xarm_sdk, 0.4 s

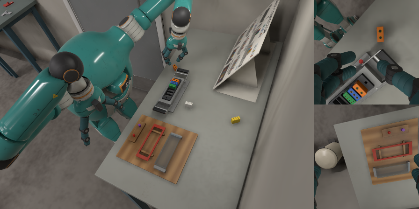R 372 -233 260, 0 0 -100, 0 100 0, 126, tips 0 -75 146, 12 74 147, -12 74 147. L 305 240 108, -22 -5 -97, 62 76 -18, 29, tips 0 23 145, 12 -23 146, -12 -22 146. Base. Camera 785 -373 793, -45 42 -79, 80 58 -15
right.set_servo_cartesian([372.4, -232.8, 260.2, 179.9, 0.0, 180.0])
right.set_gripper_position(850)
right.move_thumb(0.0, -74.9, 145.6)
right.move_index(11.5, 73.6, 146.7)
right.move_middle(-11.5, 73.6, 146.7)
left.set_servo_cartesian([305.4, 240.2, 108.4, -169.5, -8.1, 139.1])
left.set_gripper_position(194)
left.move_thumb(0.0, 23.2, 144.7)
left.move_index(11.5, -23.2, 146.2)
left.move_middle(-11.5, -22.1, 146.0)
base.move(0.0, 0.0, 0.0)

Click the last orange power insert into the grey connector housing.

right.set_servo_cartesian([372.6, -232.8, 260.1, 179.9, 0.0, 180.0])
left.set_servo_cartesian([283.3, 279.0, 83.5, -170.0, -14.5, 148.2])
left.set_gripper_position(196)
left.move_thumb(0.0, 23.6, 145.6)
left.move_index(11.5, -22.8, 147.1)
left.move_middle(-11.5, -22.8, 147.0)
